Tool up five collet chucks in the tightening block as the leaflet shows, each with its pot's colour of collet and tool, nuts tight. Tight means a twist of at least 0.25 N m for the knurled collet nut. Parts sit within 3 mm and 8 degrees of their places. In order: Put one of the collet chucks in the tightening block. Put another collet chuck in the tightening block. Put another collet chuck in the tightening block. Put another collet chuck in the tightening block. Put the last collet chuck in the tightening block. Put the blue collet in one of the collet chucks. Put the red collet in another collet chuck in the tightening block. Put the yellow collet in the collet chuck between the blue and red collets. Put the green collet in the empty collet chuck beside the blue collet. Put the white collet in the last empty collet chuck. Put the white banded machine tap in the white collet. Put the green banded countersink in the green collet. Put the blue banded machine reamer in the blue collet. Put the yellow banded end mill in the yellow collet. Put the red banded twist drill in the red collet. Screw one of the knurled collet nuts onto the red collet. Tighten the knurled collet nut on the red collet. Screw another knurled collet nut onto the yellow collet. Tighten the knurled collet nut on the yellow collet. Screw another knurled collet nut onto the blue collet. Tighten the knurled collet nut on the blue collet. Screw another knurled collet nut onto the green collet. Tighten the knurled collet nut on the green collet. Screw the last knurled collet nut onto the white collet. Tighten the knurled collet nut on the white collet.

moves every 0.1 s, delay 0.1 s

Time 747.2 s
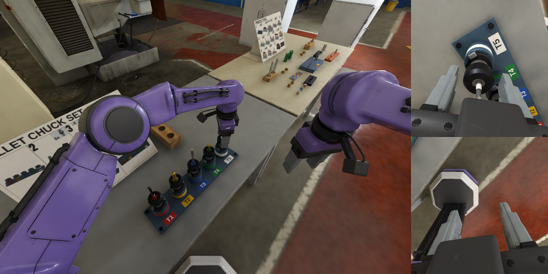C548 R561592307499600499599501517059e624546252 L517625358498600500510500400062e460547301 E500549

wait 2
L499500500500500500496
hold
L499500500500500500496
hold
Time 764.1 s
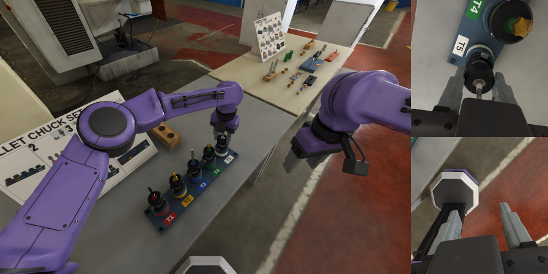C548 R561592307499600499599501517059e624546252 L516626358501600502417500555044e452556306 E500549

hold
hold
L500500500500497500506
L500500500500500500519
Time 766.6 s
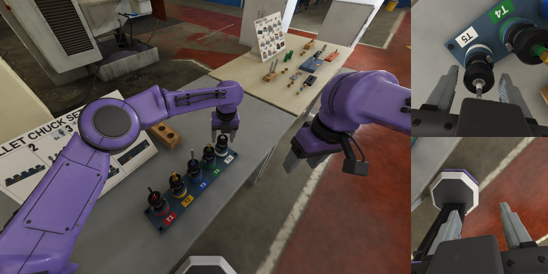C548 R561592307499600499599501517059e624546252 L517626357500600502400500493062e455552304 E500549

L500500501500457500500
L501500501500462500500
L500499500500475500500
hold
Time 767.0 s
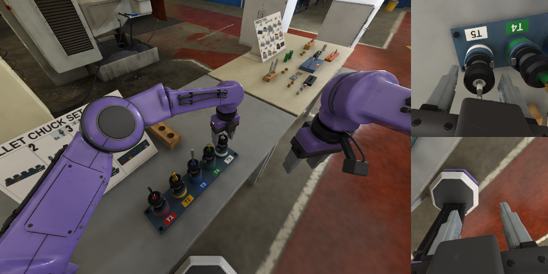C548 R561592307499600499599501517059e624546252 L517626357499600502411500454062e457550303 E500549

hold
hold
hold
hold
hold
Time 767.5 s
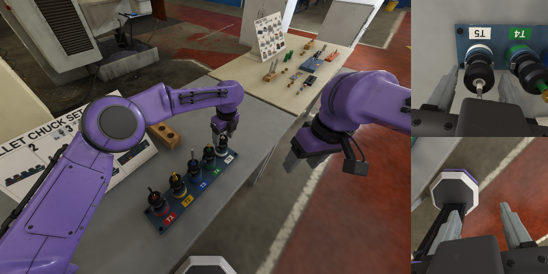C548 R561592307499600499599501517059e624546252 L517626357499600502420500440062e458549302 E500549

L500500500500500500496
hold
L500500500500500500496
hold
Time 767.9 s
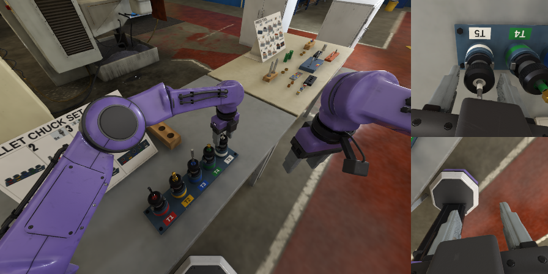C548 R561592307499600499599501517059e624546252 L517626358499600502420500440058e458549303 E500549

L500500500500500500496
hold
L499500500500500500496
hold
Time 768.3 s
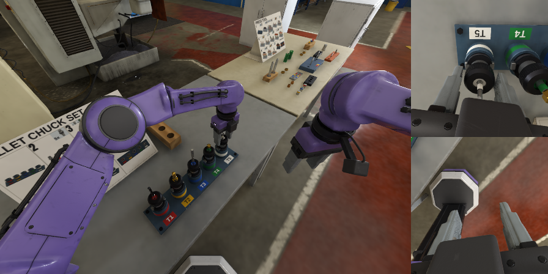C548 R561592307499600499599501517059e624546252 L517626358499600502420500440045e458550303 E500549

L499500500500500500496
L500500500
L500500500500500500496
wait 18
L500500500500502500500
L500500500500506500500
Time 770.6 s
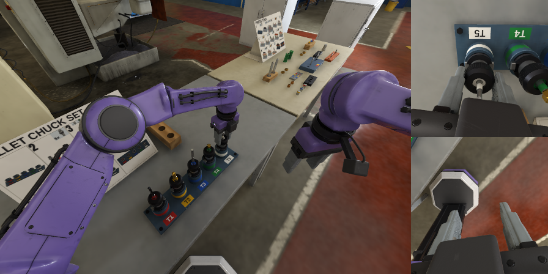C548 R561592307499600499599501517059e624546252 L517626358499600502420500441042e458550303 E500549

L500500500500510500500
L500500500500513500500
L500500500500515500500
L500500500500515500500
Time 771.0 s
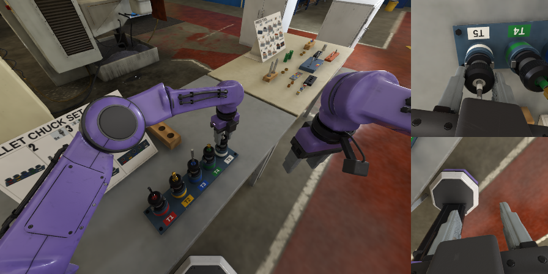C548 R561592307499600499599501517059e624546252 L517626358499600502415500447042e457550303 E500549

L500500500500515500496
L500500500500515500506
L499500500500515500500
L500500500500515500500
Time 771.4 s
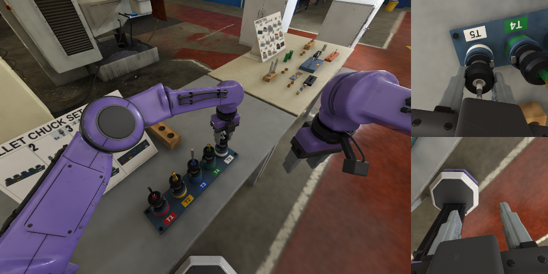C548 R561592307499600499599501517059e624546252 L517626357499600502409500459041e457550303 E500549

L500500500500498500500
L500500500500494500506
hold
hold
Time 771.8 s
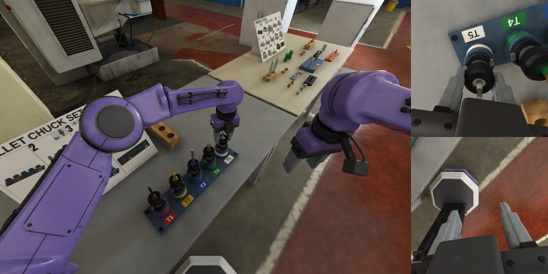C548 R561592307499600499599501517059e624546252 L517626358500600502406500467042e456550303 E500549

L500500500500498500506
L500500500500499500520
hold
hold
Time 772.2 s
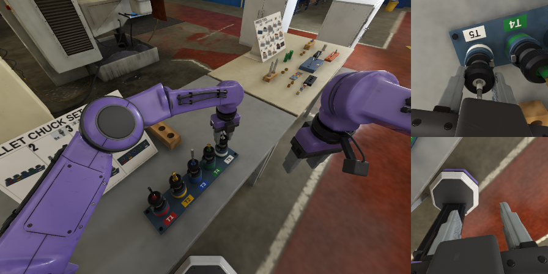C548 R561592307499600499599501517059e624546252 L517626358500600502407501462056e457550303 E500549

hold
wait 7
L500495500500500500504
L500489500
L499479500
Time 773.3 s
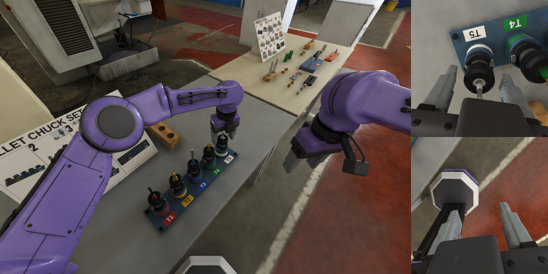C548 R561592307499600499599501517059e624546252 L517625358500600502408500462065e457550303 E500549

L499471500500500500504
L499461499
L500454499500500500505
L498448498
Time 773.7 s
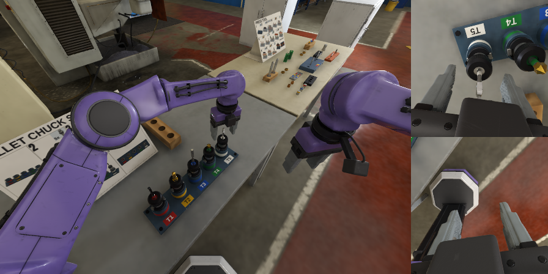C548 R561592307499600499599501517059e624546252 L517616358500600503408501462075e456547302 E500549

L495446497499498500504
L483451492499495500500
L470458487499491500503
L458467482499488500500e455463487
